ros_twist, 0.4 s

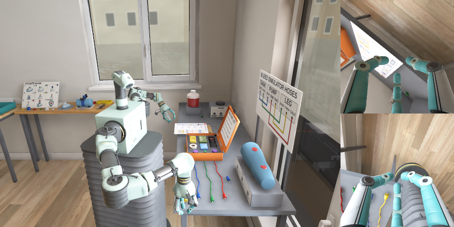R 445 -304 83, 0 0 -100, -100 -1 0, 21, tips 0 -18 147, 16 9 147, -16 10 147. L 79 730 56, 57 -16 -80, -77 22 -60, 44, tips 0 31 147, 26 -15 147, -26 -15 147. Base. Camera 633 -1063 828, -28 89 -35, 96 29 -3

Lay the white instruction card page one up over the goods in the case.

right_twist: {linear: {x: 0.000, y: 0.001, z: 0.000}, angular: {x: 0.00, y: 0.00, z: 0.00}}
right_gripper: {position: 0.021}
right_thumb: {thumb_x: 0.000, thumb_y: 0.000, thumb_z: 0.000}
right_index: {index_x: 0.000, index_y: 0.000, index_z: 0.000}
right_middle: {middle_x: 0.000, middle_y: 0.000, middle_z: 0.000}
left_twist: {linear: {x: 0.003, y: 0.000, z: -0.052}, angular: {x: -0.05, y: -0.22, z: 0.00}}
left_gripper: {position: 0.045}
left_thumb: {thumb_x: 0.000, thumb_y: 0.000, thumb_z: 0.000}
left_index: {index_x: 0.000, index_y: 0.000, index_z: 0.000}
left_middle: {middle_x: 0.000, middle_y: 0.000, middle_z: 0.000}
cmd_vel: {linear: {x: 0.000, y: 0.000}, angular: {z: 0.000}}
